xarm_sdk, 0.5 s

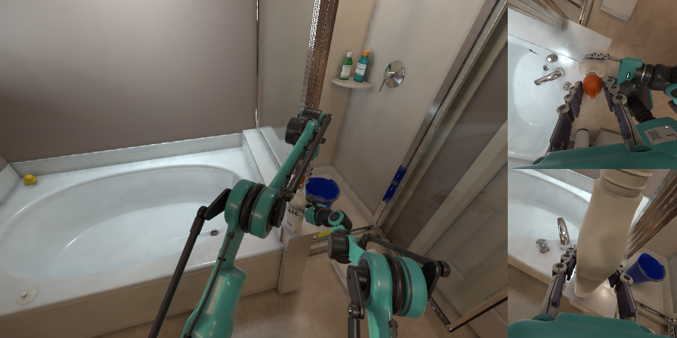R 743 240 799, 39 77 -50, 89 -46 0, 48. L 740 236 982, 0 0 -100, -19 -98 0, 37. Camera 50 45 1598, 66 39 -64, 51 -86 0
right.set_servo_cartesian([743.2, 240.3, 799.1, 179.9, -59.8, 62.9])
right.set_gripper_position(351)
left.set_servo_cartesian([740.5, 236.0, 982.0, -179.8, -0.2, -11.2])
left.set_gripper_position(269)

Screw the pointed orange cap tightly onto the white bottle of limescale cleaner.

right.set_servo_cartesian([743.1, 240.5, 799.1, 179.8, -59.7, 63.1])
right.set_gripper_position(281)
left.set_servo_cartesian([741.4, 236.1, 941.2, -179.8, -0.2, -11.2])
left.set_gripper_position(199)
